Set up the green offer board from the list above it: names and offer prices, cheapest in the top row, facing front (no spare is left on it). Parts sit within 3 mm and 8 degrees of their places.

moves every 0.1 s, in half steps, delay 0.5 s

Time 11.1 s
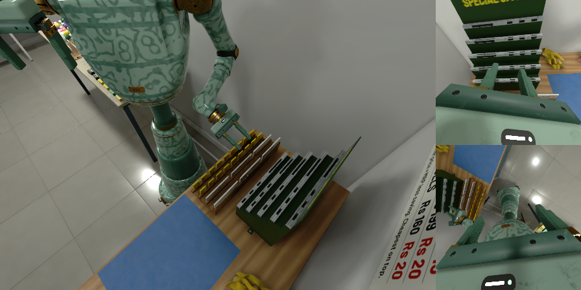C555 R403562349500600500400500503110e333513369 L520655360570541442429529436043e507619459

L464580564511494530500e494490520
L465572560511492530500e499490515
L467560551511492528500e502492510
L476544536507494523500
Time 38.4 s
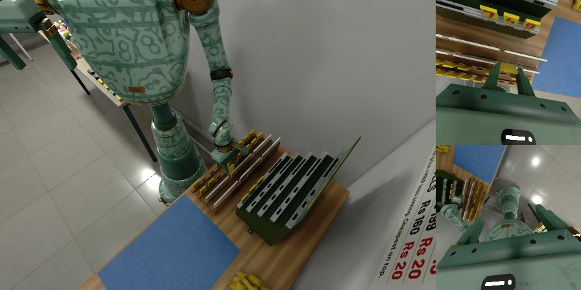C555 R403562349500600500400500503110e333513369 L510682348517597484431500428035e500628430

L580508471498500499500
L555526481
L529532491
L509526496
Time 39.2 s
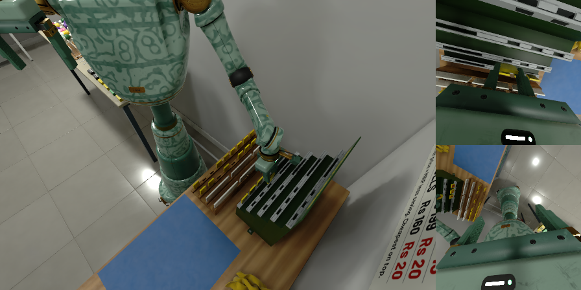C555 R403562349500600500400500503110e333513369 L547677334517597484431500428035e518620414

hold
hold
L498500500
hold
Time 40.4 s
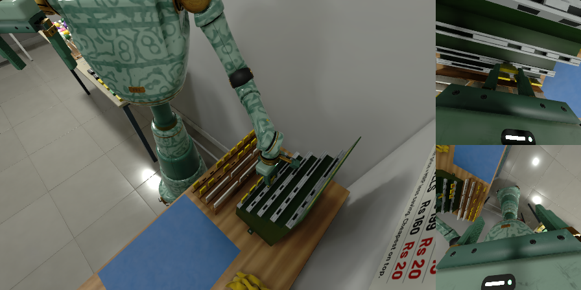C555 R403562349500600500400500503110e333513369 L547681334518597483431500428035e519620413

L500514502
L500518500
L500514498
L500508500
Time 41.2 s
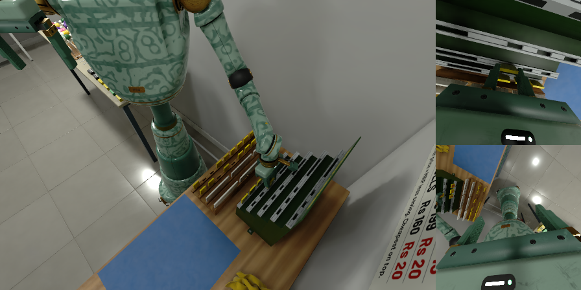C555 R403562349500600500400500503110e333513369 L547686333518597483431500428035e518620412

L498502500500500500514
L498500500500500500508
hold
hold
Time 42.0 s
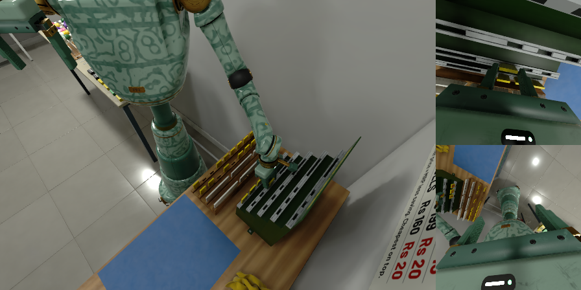C555 R403562349500600500400500503110e333513369 L547686333518597483431500428043e518620412

L467446526
L450440534
L430454535
L415478532e465518533
L408506528
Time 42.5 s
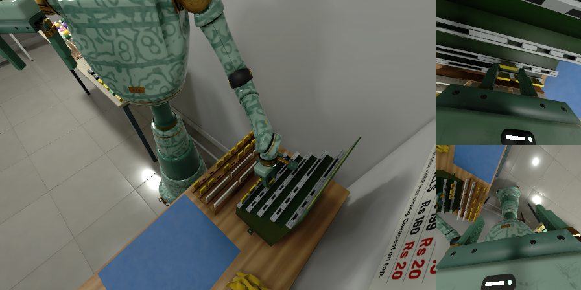C555 R403562349500600500400500503110e333513369 L546683335518597483431500428043e518620413

L409528523
L412542520
L416550518
L420558517
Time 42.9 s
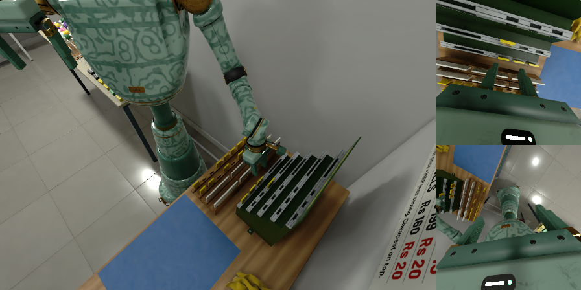C555 R403562349500600500400500503110e333513369 L533672342518597483431500428043e513624422

L424562516
L428566517
L432570516e478504503
L436576515e482502494
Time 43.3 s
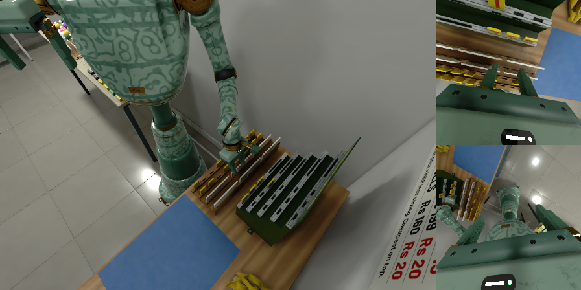C555 R403562349500600500400500503110e334513369 L513679346518597483431500428043e504627428

L443580511
L458574506
L474566504
L488552501
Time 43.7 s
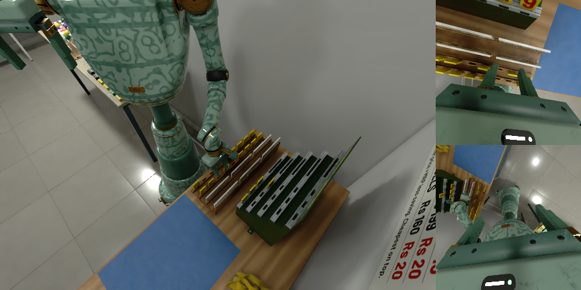C555 R403562349500600500400500503110e334513369 L497694350518597483431500428043e496629430

L498540500
L502530500
L502522500
L500514500
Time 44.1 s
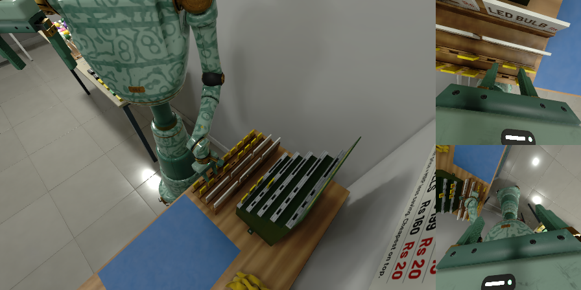C555 R403562349500600500400500503110e333513369 L486711352518597483431501428043e491630427

L500508500
L500502500
hold
hold
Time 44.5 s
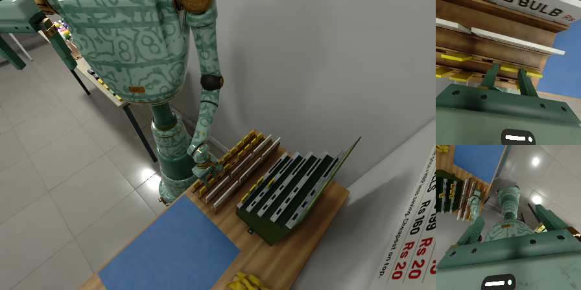C555 R403562349500600500400500503110e333513369 L485720352518597483431500428043e490630422

L500500500
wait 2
L500500500
hold
L500500500500500500460
L500498500500500500460
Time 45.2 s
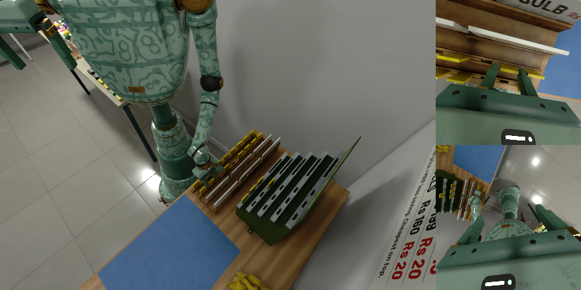C555 R403562349500600500400500503110e333513369 L485721351518597483431500428043e490630421

L500498500500500500465
hold
L500496502
L500480502
L502460500
L510434498
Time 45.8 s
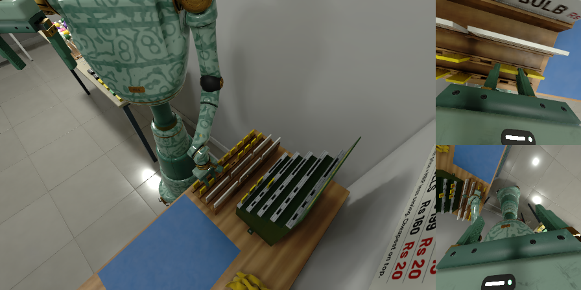C555 R403562349500600500400500503110e333513369 L485721351518597483431500428035e490630420

L519414492e515500527
L535410484e522498515
L554414475
L570422465
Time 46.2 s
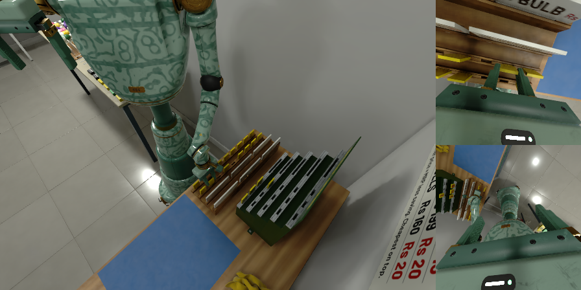C555 R403562349500600500400500503110e333513369 L485719351517597483431500428035e490630422

L577432460
L584438454
L586448453
L592458452e548482452
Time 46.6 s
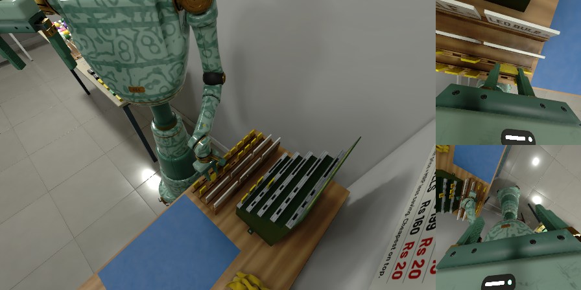C555 R403562349500600500400500503110e333513369 L489702349517597483431500428035e493630428

L593466452
L593472452
L588480455
L572490465
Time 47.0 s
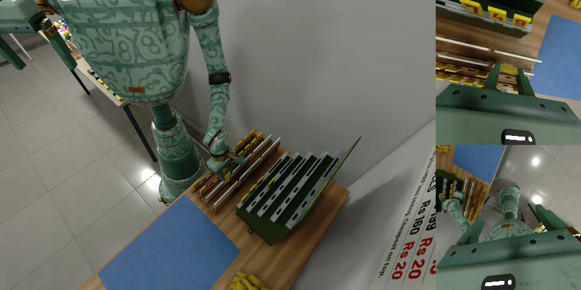C555 R403562349500600500400500503110e333513369 L506687341517597483430500428035e499628422

L550502478
L526512490
L507516496
L500512500
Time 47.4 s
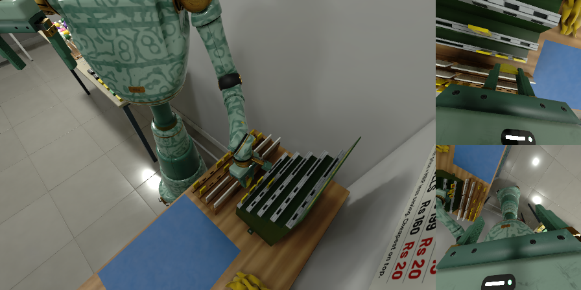C555 R403562349500600500400500503110e333513369 L526679330517597484431500428035e509624411

L498508500
hold
hold
hold
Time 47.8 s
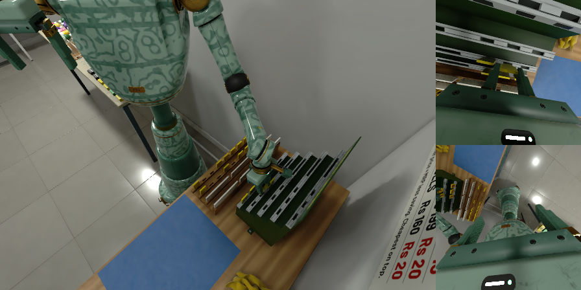C555 R403562349500600500400500503110e333513369 L538679324517597484431500428035e514620404

hold
hold
L498500500
L498502500
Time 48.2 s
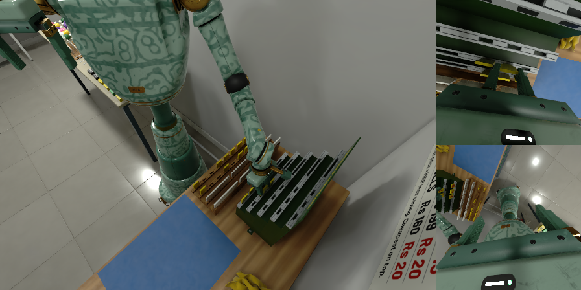C555 R403562349500600500400500503110e333513369 L538682324518597483431500428035e514620404

L498504500
L500508500
L500510500
L500510500
L500510500
L500510500
L498510500
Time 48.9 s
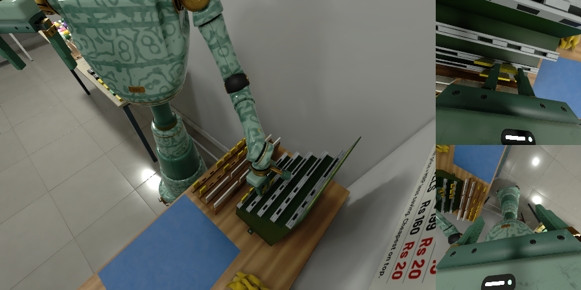C555 R403562349500600500400500503110e333513369 L538682324518597483431500428035e514620404

L498508500
hold
hold
hold
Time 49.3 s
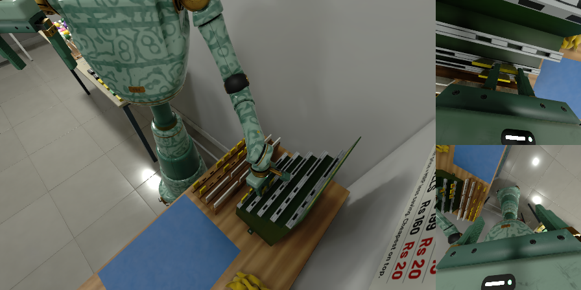C555 R403562349500600500400500503110e333513369 L538685324518597483431500428035e514620403

L500502500500500502514
L500500500500500502508
hold
hold
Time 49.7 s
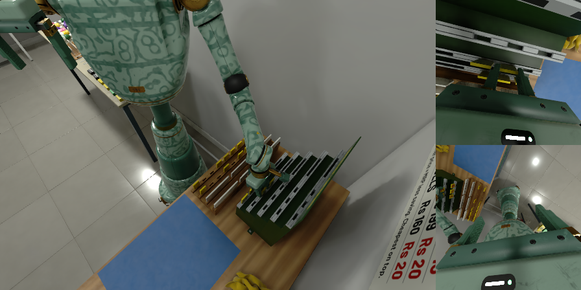C555 R403562349500600500400500503110e333513369 L538686324518597483431500428035e514620403

hold
L499496502
L492480508
L484462518
L477442532
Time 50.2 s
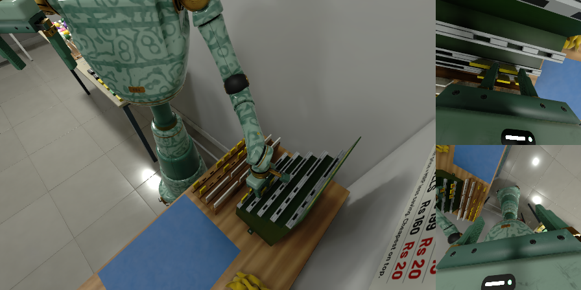C555 R403562349500600500400500503110e333513369 L538686324517597484431500428043e514619403

L470430548
L468436567
L469450585e490516580
L474472600
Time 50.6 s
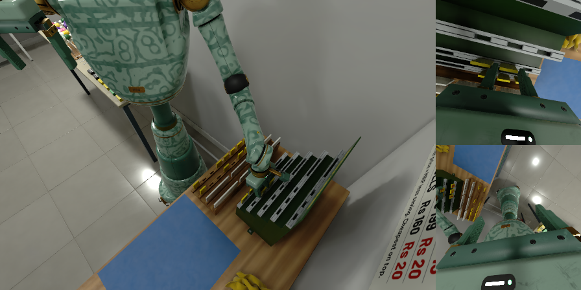C555 R403562349500600500400500503110e333513369 L537684325517597483431500428043e513620404

L477492606
L482510607
L485524604
L489538601
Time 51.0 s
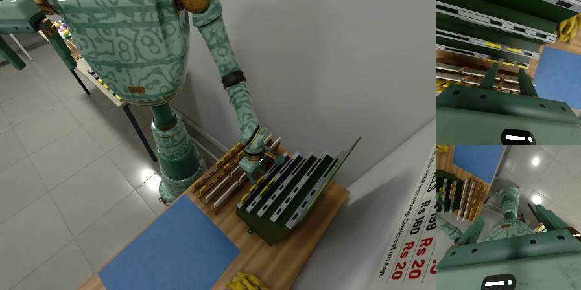C555 R403562349500600500400500503110e333513369 L531671335517597483431499428043e511624416

L488548599
L491554594
L494558590
L495564585
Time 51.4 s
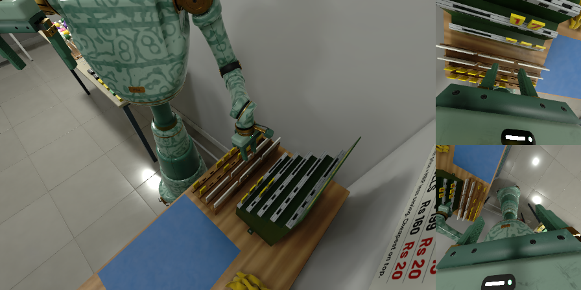C555 R403562349500600500400500503110e333513369 L526668357517597483431499428043e509625438

L496568581
L497576577e495472540
L498584570
L498590560
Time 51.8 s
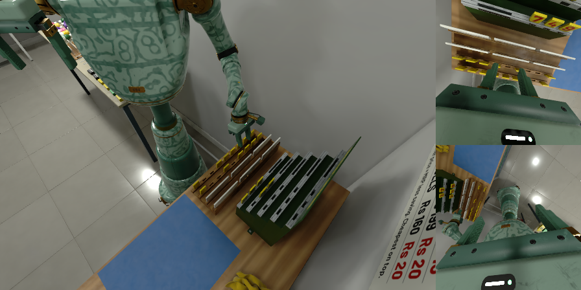C555 R403562349500600500400500503110e333513369 L524678379517597483431500428043e506619460

L499592549
L499586531
L499572515
L499554506
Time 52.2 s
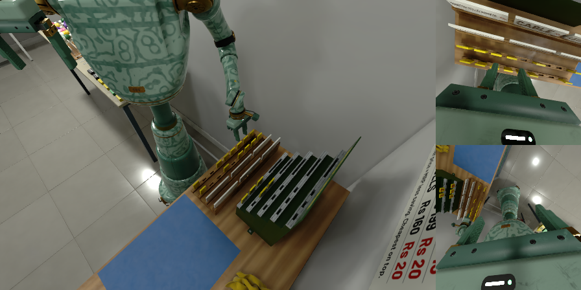C555 R403562349500600500400500503110e333513369 L523694397517597484431500428043e504612472

L500540502
L500530500
L500522502
L498512500
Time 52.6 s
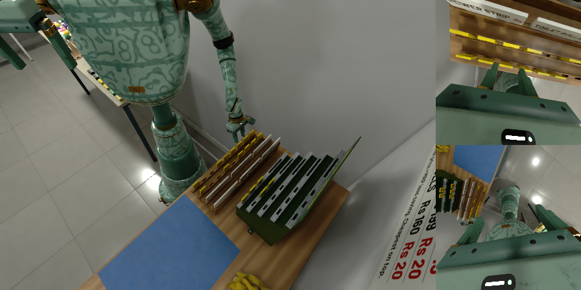C555 R403562349500600500400500503110e333513369 L523714408517597483431500428043e502613471

L499506502
hold
hold
L500500500
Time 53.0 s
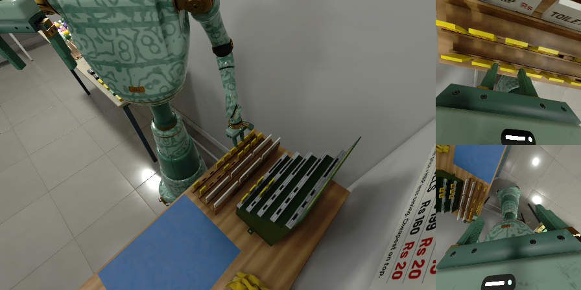C555 R403562349500600500400500503110e333513369 L523724409517597483431500428043e501617465

L500502500
hold
hold
hold
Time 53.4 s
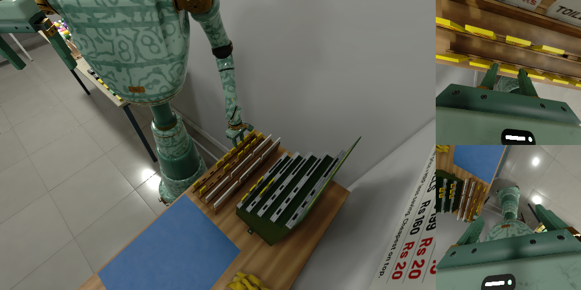C555 R403562349500600500400500503110e333513369 L523726409517597483431500428043e501618464

L500498500500500500460
L500498500500500500460
L500500500500500500465
hold
L500488500
L500468500
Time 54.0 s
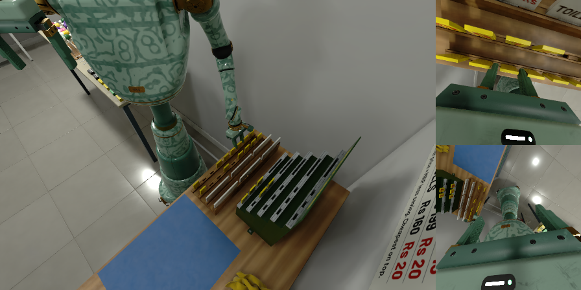C555 R403562349500600500400500503110e333513369 L523727409517597483431500428043e501618464

L501446494
L502422481
L502412465e514480525
L501414444
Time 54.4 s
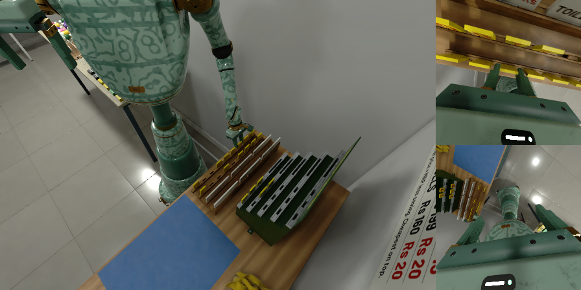C555 R403562349500600500400500503110e333513369 L523726409517597483431500428035e501618464

L502420428
L503426417
L501434409
L503440405
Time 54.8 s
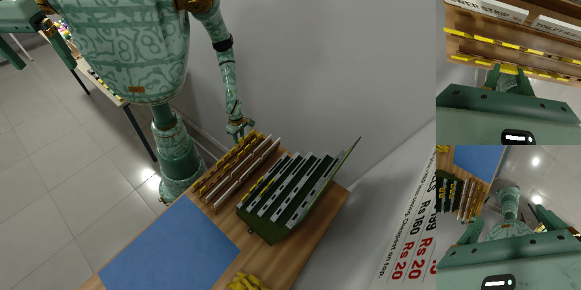C555 R403562349500600500400500503110e333513369 L523712406517597483431500428035e502614470

L502446403
L502454403
L504458401
L503462399e508522404
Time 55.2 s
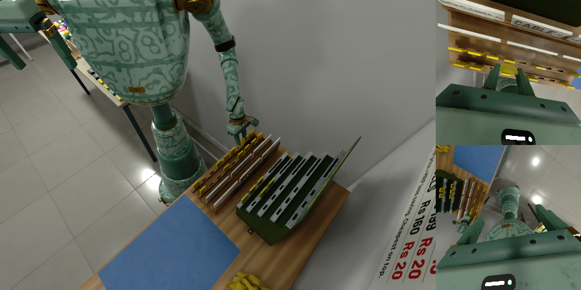C555 R403562349500600500400500503110e333513369 L523695390517597483431500428035e504615468

L505466396
L509470395
L509474395
L509478395
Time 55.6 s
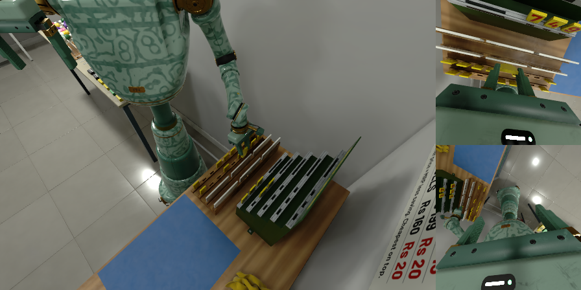C555 R403562349500600500400500503110e333513369 L524684368517597484431500428035e505623451

L509484395498500499500
L509494395
L509506407
L511520434
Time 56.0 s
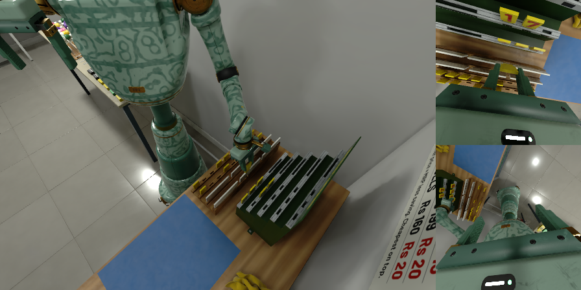C555 R403562349500600500400500503110e333513369 L525677345517597484431500428035e506627428

L510528463
L506524488
L500516502
L499510506
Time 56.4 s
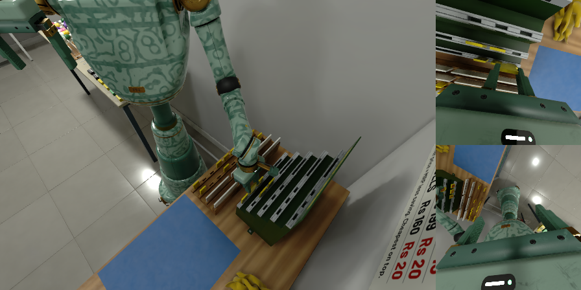C555 R403562349500600500400500503110e333513369 L527675321517597484431500428035e506623405

L499506504
hold
hold
L500500502
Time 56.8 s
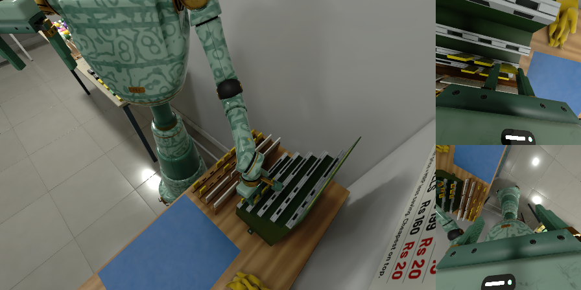C555 R403562349500600500400500503110e333513369 L529680314517597483431500428035e507619394

hold
hold
hold
L500500502
L500504502
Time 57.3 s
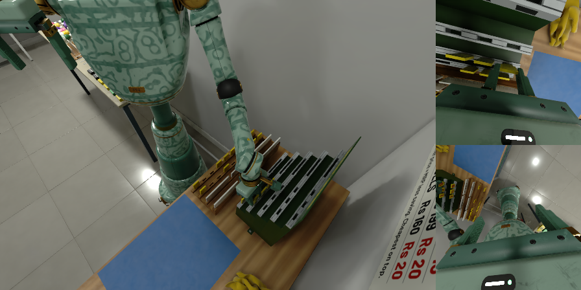C555 R403562349500600500400500503110e333513369 L529681315517597483431500428035e507619395

L500508502
L500508502
L500508500
L500510500
L500512500
L500510500
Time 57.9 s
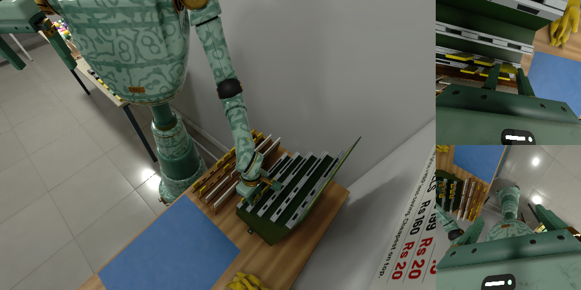C555 R403562349500600500400500503110e333513369 L529682315517597483431500428035e507619395

L500510502
L500508500
hold
hold
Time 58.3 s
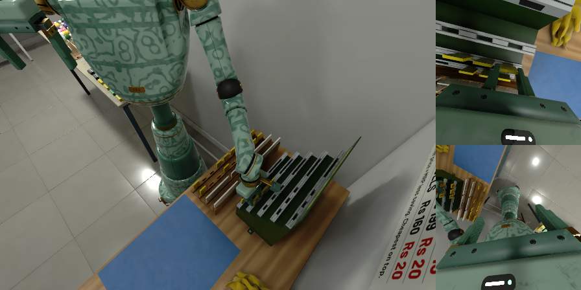C555 R403562349500600500400500503110e333513369 L529684315518597483431500428035e507619395

hold
L499502502500500500514
L499500502500500500508
hold
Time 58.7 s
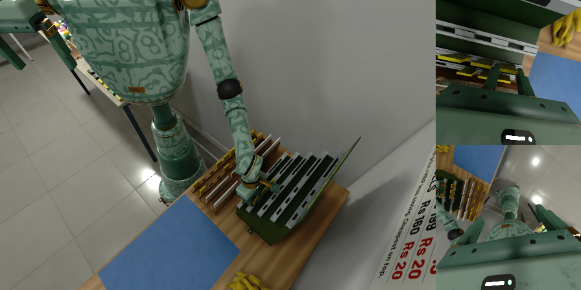C555 R403562349500600500400500503110e333513369 L529686315518597483431500428035e507619394

L500498500
hold
L499494502
L492480508
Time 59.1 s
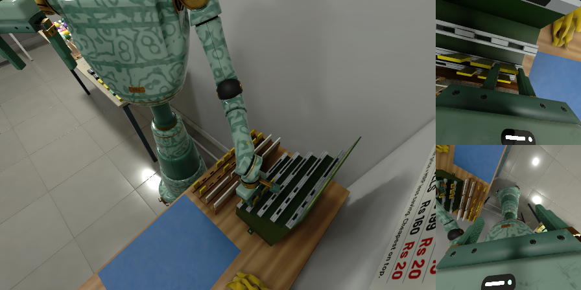C555 R403562349500600500400500503110e333513369 L529686315518597483431500428046e507619394

L483466516
L470454538e494520545
L458450559
L455464578
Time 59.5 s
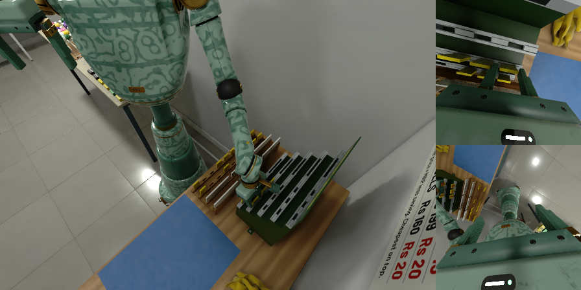C555 R403562349500600500400500503110e333513369 L529686315518597483431500428043e507619394

L458484592
L461504595
L464518595
L471528595
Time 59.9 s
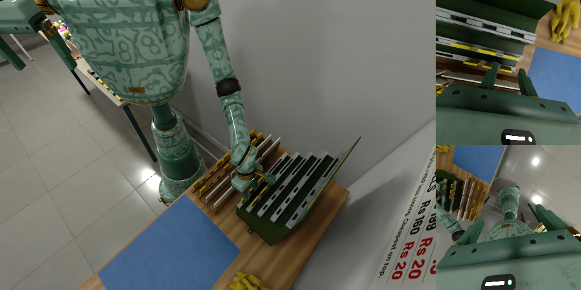C555 R403562349500600500400500503110e333513369 L524678321518597483431500428043e506622401

L473536597
L479542593e505488591
L480550591
L483558586
